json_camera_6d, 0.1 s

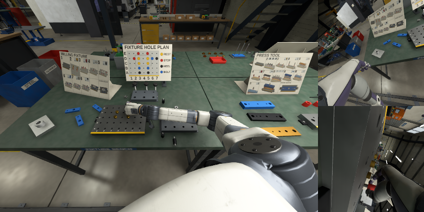R -188 2 702, -32 -35 88, -94 23 -25, 6, tips 14 33 124, 15 62 125, 7 45 63, -10 43 56, -22 42 51. L -579 176 221, 0 69 73, 47 64 -61, 96, tips 15 12 123, 21 -106 124, 4 -106 125, -13 -107 122, -28 -104 102. Base. Head -28 47. Camera 1417, 0 -69 -73
{"right": {"position": [-0.188, 0.002, 0.702], "rotation": [0.110, 0.908, 0.403, -0.941, 0.226, -0.252], "gripper": 0.006, "thumb": [0.014, 0.033, 0.124], "index": [0.015, 0.062, 0.125], "middle": [0.007, 0.045, 0.063], "ring": [-0.010, 0.043, 0.056], "little": [-0.022, 0.042, 0.051]}, "left": {"position": [-0.579, 0.176, 0.221], "rotation": [0.885, -0.338, 0.320, 0.466, 0.642, -0.609], "gripper": 0.096, "thumb": [0.015, 0.012, 0.123], "index": [0.021, -0.106, 0.124], "middle": [0.004, -0.106, 0.125], "ring": [-0.013, -0.107, 0.122], "little": [-0.028, -0.104, 0.102]}, "base": [0.000, 0.000, 0.000], "head": [-0.485, 0.813]}

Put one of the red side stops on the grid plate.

{"right": {"position": [-0.188, 0.005, 0.705], "rotation": [0.114, 0.910, 0.398, -0.941, 0.227, -0.250], "gripper": 0.000, "thumb": [0.015, 0.036, 0.123], "index": [0.016, 0.058, 0.124], "middle": [0.007, 0.045, 0.063], "ring": [-0.010, 0.043, 0.056], "little": [-0.022, 0.042, 0.051]}, "left": {"position": [-0.579, 0.175, 0.221], "rotation": [0.885, -0.338, 0.320, 0.466, 0.642, -0.609], "gripper": 0.096, "thumb": [0.015, 0.012, 0.123], "index": [0.021, -0.106, 0.124], "middle": [0.004, -0.106, 0.125], "ring": [-0.013, -0.107, 0.122], "little": [-0.028, -0.104, 0.102]}, "base": [0.000, 0.000, 0.000], "head": [-0.484, 0.813]}
